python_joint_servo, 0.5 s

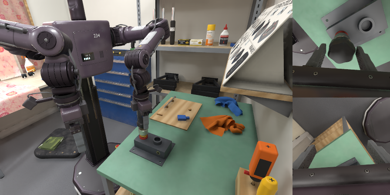R joints 125 54 -129 111 -74 15 -109, 450 -277 219, 0 0 -100, -95 31 0, 110. L joints 98 9 -111 87 -71 8 55, 470 -3 132, 0 0 -100, 92 -40 0, 63. Torso joints 733. Camera 873 -403 534, -61 66 -44, 74 67 -4
right.servo_j([2.190, 0.935, -2.255, 1.945, -1.288, 0.264, -1.903])
right.gripper.move(0.110)
left.servo_j([1.707, 0.155, -1.935, 1.524, -1.234, 0.148, 0.956])
left.gripper.move(0.063)
torso.move(0.733)

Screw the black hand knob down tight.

left.servo_j([1.710, 0.150, -1.939, 1.520, -1.232, 0.151, 1.983])
